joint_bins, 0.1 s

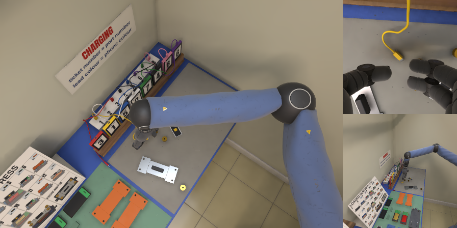R joints 33 103 -40 95 -79 7 -135, 477 -892 896, 6 -6 -100, -73 -68 0, 25, tips 0 -24 159, 15 23 160, -15 23 160. Torso joints 595. Base. Camera 427 -610 1880, -8 -35 -94, -98 19 1

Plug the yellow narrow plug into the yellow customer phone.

128 128 128 128 128 128 128 42 128 128 128 128 128 128 128 128 128 128 128 128 128
